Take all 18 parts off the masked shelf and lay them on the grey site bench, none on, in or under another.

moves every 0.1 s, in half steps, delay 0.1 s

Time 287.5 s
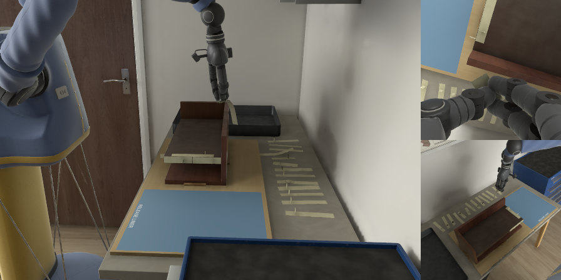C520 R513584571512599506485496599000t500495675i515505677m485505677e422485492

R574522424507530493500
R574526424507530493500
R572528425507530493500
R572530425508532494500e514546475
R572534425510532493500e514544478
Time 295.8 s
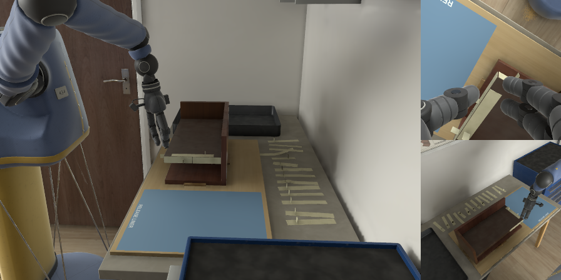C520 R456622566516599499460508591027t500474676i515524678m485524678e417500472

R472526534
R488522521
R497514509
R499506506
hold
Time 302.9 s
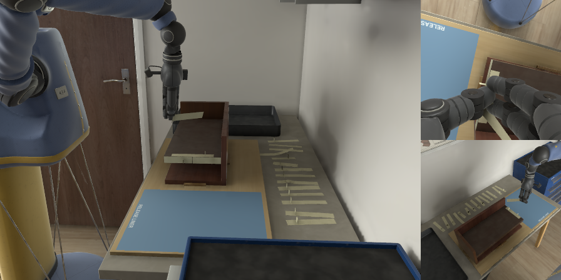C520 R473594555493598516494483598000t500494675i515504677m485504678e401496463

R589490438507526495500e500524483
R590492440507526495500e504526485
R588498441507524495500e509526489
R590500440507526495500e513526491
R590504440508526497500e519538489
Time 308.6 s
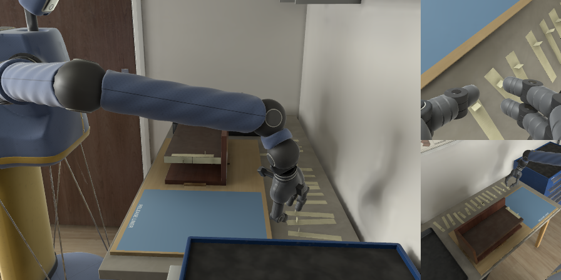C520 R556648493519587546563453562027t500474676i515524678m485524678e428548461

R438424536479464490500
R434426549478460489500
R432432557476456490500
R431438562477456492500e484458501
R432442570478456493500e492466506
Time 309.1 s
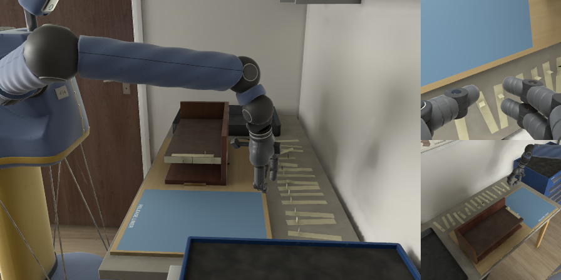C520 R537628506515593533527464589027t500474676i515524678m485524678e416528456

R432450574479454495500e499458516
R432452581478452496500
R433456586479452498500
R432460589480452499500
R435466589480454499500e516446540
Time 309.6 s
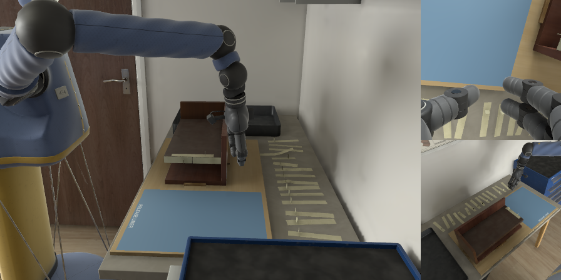C520 R519617526509598519485482597027t500474676i515524678m485524678e415515461

R438472590481454501500e523448547
R440478593482452503500e529452553
R440486596483454504500e534456559
R442494599483456504500e540458565
R449506594486460505500e543470562
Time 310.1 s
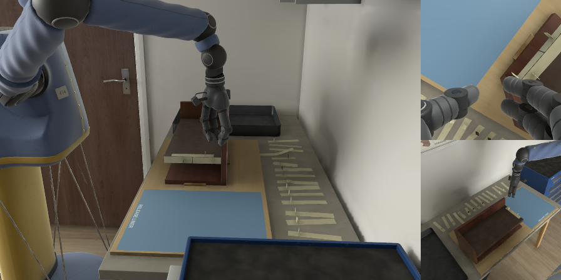C520 R504612550503600505445497584027t500474676i515524678m485524678e421501475

R459518585489468505500e544484557
R470528569493480505500e541500545
R482532551497490502500e533510530
R492530530e524516513
R497522517e515516504
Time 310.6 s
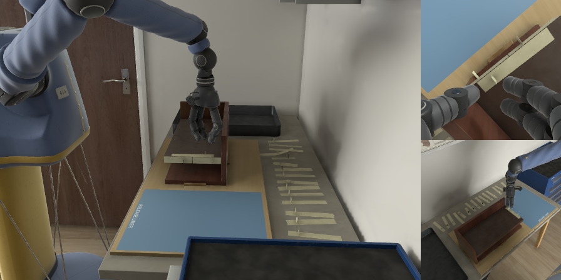C520 R497619566500600499432501573027t500474676i515524678m485524678e430499486

R500510507
hold
hold
hold
R498504501t500505500i500496500m500495500
R498512501
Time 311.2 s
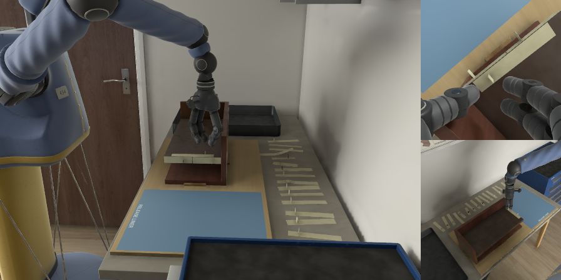C520 R497621567500600499432501573027t500474676i515524678m485524678e432500487

R498524501i500496500m500495500
R500532503t500504500i500496500m500495500
R500532503t500504500i500496500m500495500
R497524502t500504500i500496500m500495500
R497516502502498499500t500504500i500496500m500495500
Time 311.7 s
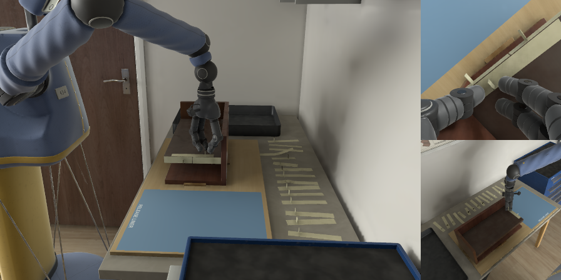C520 R498629567500600499432500573013t500482676i515518678m485516678e434505487

R497508502t500504500i500496500m500495500
R498502501500500500500t500504500i500496500m500495500
Rt500504500i500496500m500495500
Rt500504500i500496500m500495500
Rt500504500i500496500
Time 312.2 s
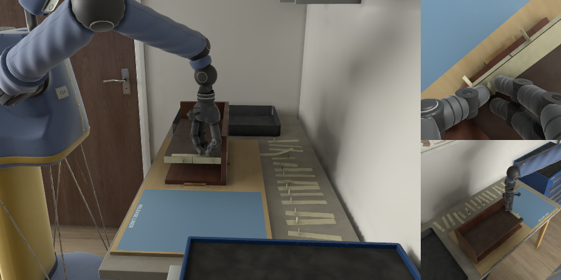C520 R498631567500600500432500573001t500487676i515512678m485509678e435507486

Rt500504500i500496500
Rt500501499i500499499m500498499
Rt500508496i500494497m500493497
Rt500516492i500488495m500486494
Rt500522488i500484492m500482491
Rt500515493i500490496m500487494
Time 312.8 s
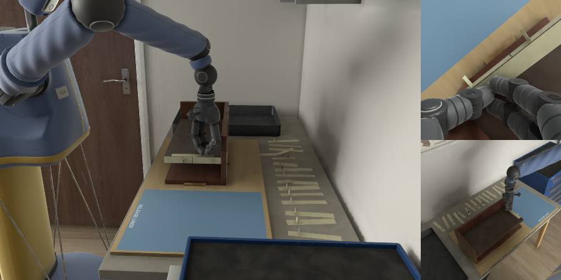C520 R498631567500600500432500573000t500493675i515505676m485504677e435507486

R497494502t500509496i500495498m500492497
Rt500507497i500497499m500494498
R495490503i500496499
R495488503e497496500
R494484502t500509496i500495498m500493497e496492501
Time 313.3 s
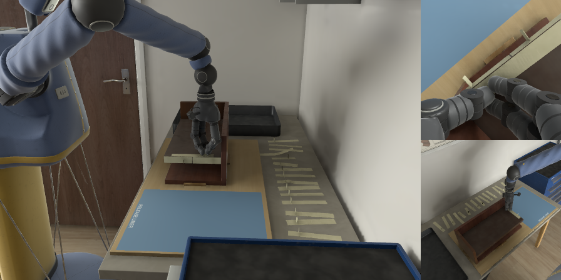C520 R497631567500600500432500573000t500493675i515506677m485503677e435506486

R492482503t500511494i500493496m500491495e494492499
R488480504t500514493i500491496m500489495
R485480503m500488494
R485476503t500512494m500490495
R485474503
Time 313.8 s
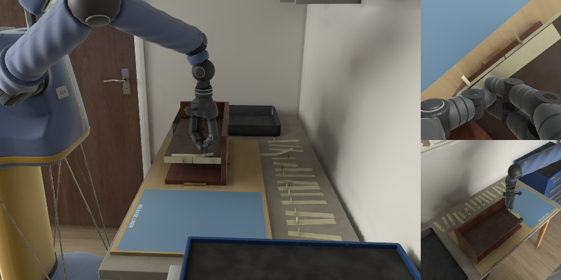C520 R495626567500600500432500573000t500495674i515501675m485503677e432503485

R482472503
R482470503t500513494
R481470504t500513493i500494497
R481472504
R482470503t500512494
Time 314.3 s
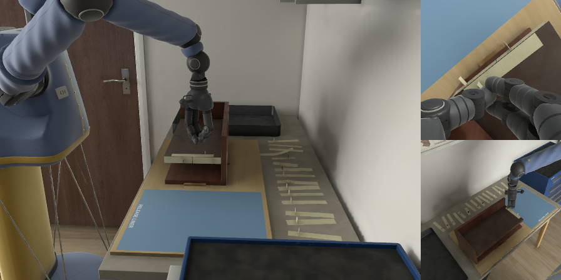C520 R491620567500600500432500573000t500495675i515502675m485504677e429500484

R482468503t500508496i500497499m500493497e483482497
R481460504t500503498i500501500m500497498
R479450505t500498500i500506502m500501500
R483440504t500497500i500507502m500502500
R488434504i500506502m500501500
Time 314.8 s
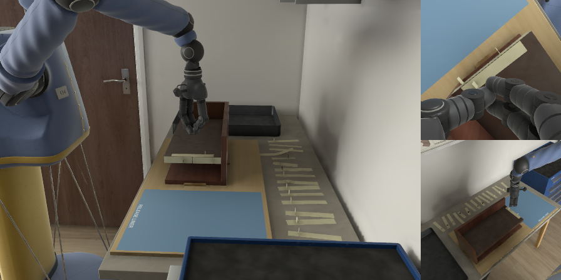C520 R486609568500600500432500573000t500494675i515504676m485505677e422493483

R492444503t500498500
R495462503e488482504
R497480502
Rt500508497i500493498m500494498
R498498501t500516492i500487494m500487494
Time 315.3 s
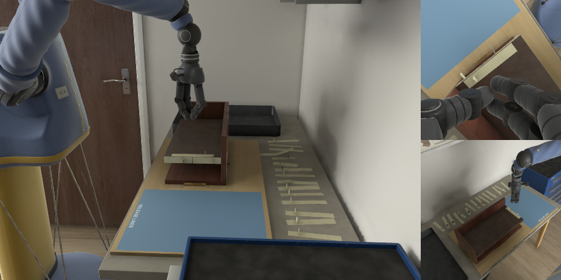C520 R485599568500600500432500573000t500492675i515509677m485505677e419489483

Rt500520489i500484492m500484492
R500498503t500515491i500488494m500487493
R501502502t500506495i500496497m500495496
R504508502t500490501i500509501m500509500
R511520502t500480503i500518503m500517502
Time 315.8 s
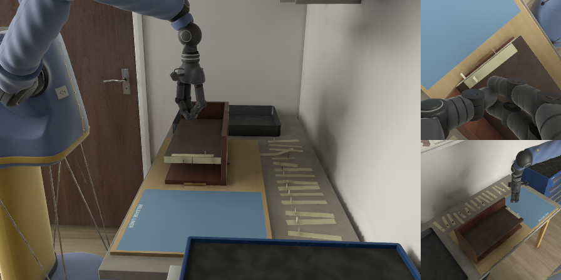C520 R485599568500600500432500573000t500495673i515505676m485504676e419489484

R518528502t500480504i500518503m500519503
R523536501i500512502
R526540502t500495501m500506501
R526542502i500501500e526524506
R526540502t500501500e522522507
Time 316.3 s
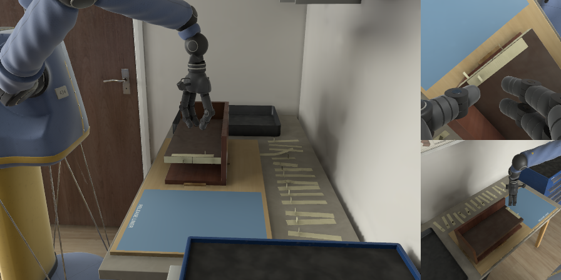C520 R491608567499600500432500573026t500475676i515523678m485523679e425494485

R521538502e522524504
R517536500e520526501
R513530501t500501500i500499500m500499500e516522499
R508524501e512518499
R504514502t500501500
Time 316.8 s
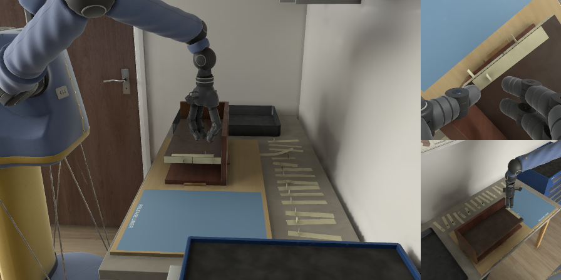C520 R497619567499600500432500573025t500476676i515523678m485523679e431499487

R500508503
hold
hold
hold
R498502501t500504501i500495500m500495500
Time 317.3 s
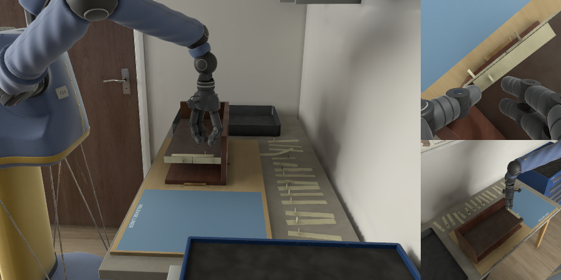C520 R497621567500600500432500573023t500477676i515522678m485522679e432500487

R498508501
R498518501t500505500
R498524501t500505498i500496498m500495498
R498526501t500502500i500499500m500499500
R497522502
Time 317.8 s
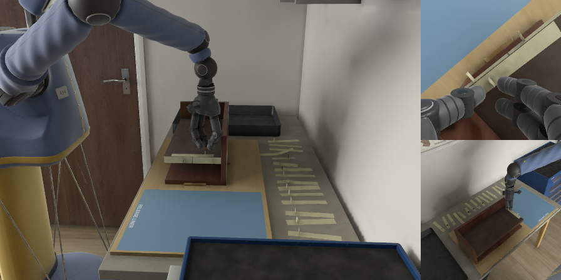C520 R498627567500600500432500573011t500483676i515516677m485516678e433504487

R497520502
R500516503
R500510503
R498504501
hold
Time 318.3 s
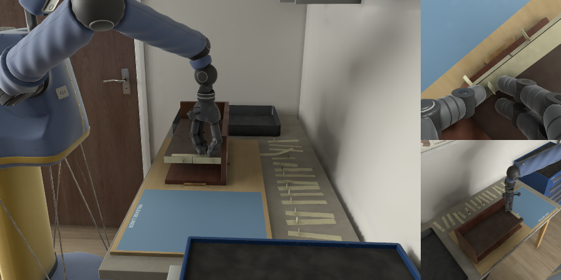C520 R498631567500600500432500573012t500482677i515517678m485517679e435506486

R497498502
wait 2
Rt500505500i500495500m500495500
Rt500506500m500494500
Ri500494500m500494500
Rt500506500i500494500m500494500
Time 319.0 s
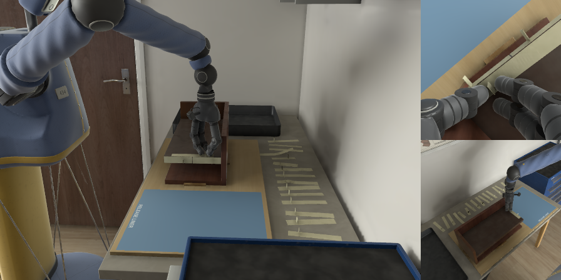C520 R497631567500600500432500573003t500487677i515512678m485512679e435506486

Ri500494500m500495500
Rt500504498i500497498m500496498
Rt500511495i500492496m500491496
Rt500519490i500486493m500485493
Ri500487495
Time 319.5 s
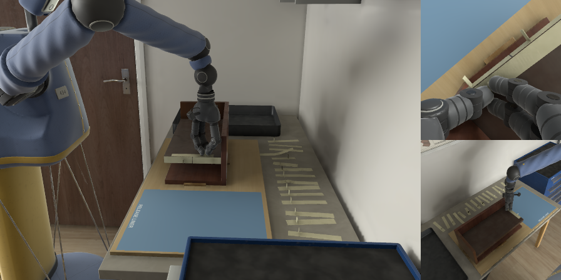C520 R498631567500600500432500573000t500493676i515506676m485505677e435506486

Rt500511495i500493497m500492497
Rt500509496i500494498m500494498
hold
hold
hold
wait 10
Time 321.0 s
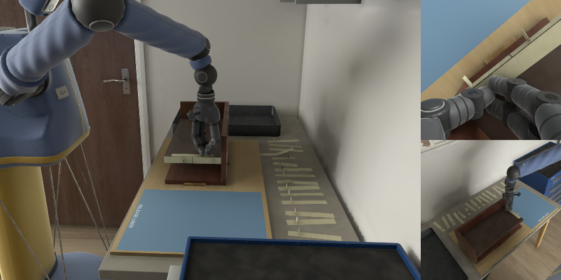C520 R497631567500600500432500573000t500493676i515505677m485504677e435506486

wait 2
R497496502
R497494502
R497492502
R494490502t500512494i500492496m500492496
R492488503t500514493i500490495m500490495
R492488503t500516492i500488495m500489495
R492488503t500518491i500486494m500487494e497494500
R492488503t500520489i500485492m500486492e497494500
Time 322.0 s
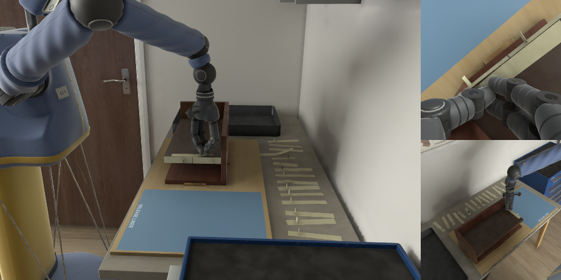C520 R497630567500600500432500573000t500494676i515505677m485504677e434506486

R492488503t500521488i500484491m500485492e496498498
R492492503e498502497
R494494502i500484492
R495496503
Rt500520489
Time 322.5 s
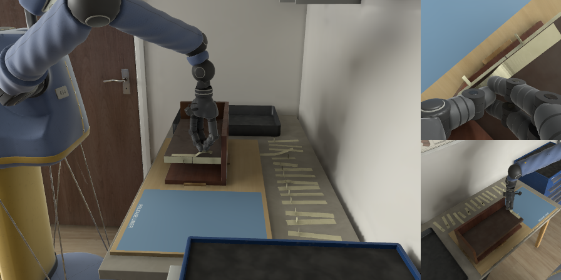C520 R496627567500600500432500573000t500495675i515505677m485503676e433504486

hold
hold
R495496503
R492492503
R490486502
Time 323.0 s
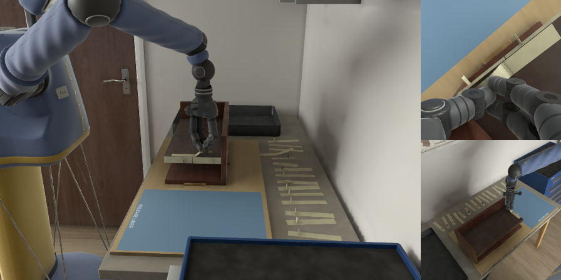C520 R495627567500600500432500573000t500495675i515505677m485503676e433503486

R488480504
R485476503
R485474503
R485472503
R483472504
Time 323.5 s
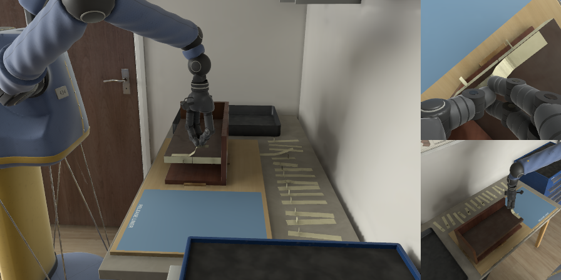C520 R492621567500600500432500573000t500495675i515505677m485503676e430501484

R482472503
R482470503e485486496
R482468503e483482497
R481466504
R481460504
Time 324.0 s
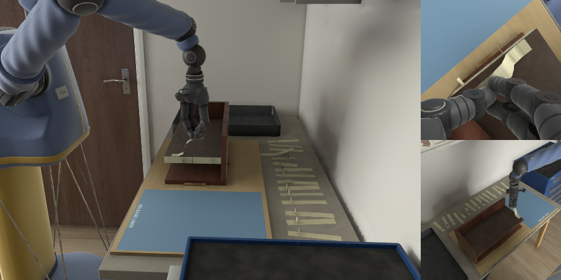C520 R488613567500600500432500573000t500495675i515505677m485503676e425496483

R483454504
R488446504t500520489
R492442503t500516492i500488494m500489495
R495452503t500510495i500492496m500493497e482478503
R497466502t500508497i500494497m500494498
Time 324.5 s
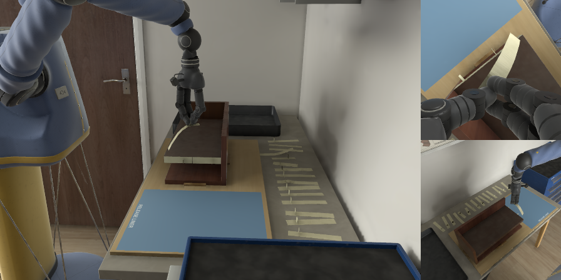C520 R485601568500600500432500573000t500495675i515505677m485504677e420490483

R497482502
hold
Rt500509496
hold
R500496503
